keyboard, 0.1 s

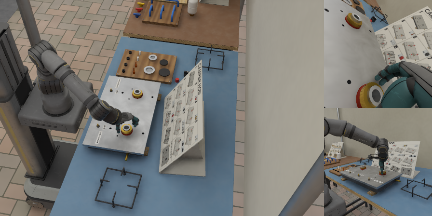R -117 1166 893, 1 100 0, 86 0 51, 62, tips 12 2 104, 20 77 106, 6 76 105. Base. Camera 1229, 2 76 65, 100 -3 0

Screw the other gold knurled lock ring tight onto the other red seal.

> q11
